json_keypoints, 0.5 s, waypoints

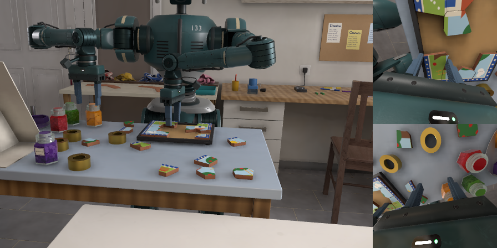R 311 -299 112, 0 0 -100, -24 -97 0, 61. L 250 -15 34, 0 0 -100, 92 -38 0, 56. Base. Camera 1405 65 343, -96 -3 -27, -3 100 2
{"right": {"points": [311.0, -298.7, 231.7, 320.6, -259.4, 111.6, 300.8, -338.1, 111.7]}, "left": {"points": [249.9, -15.5, 154.2, 284.6, -29.7, 34.1, 214.5, -0.8, 34.3]}, "base": [0.0, 0.0, 0.000]}

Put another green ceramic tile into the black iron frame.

{"right": {"points": [311.5, -299.0, 232.1, 321.0, -259.6, 112.0, 301.3, -338.4, 112.1]}, "left": {"points": [249.2, -15.4, 153.8, 291.8, -32.3, 34.0, 207.6, 1.8, 33.6]}, "base": [-0.3, 0.0, 0.000]}
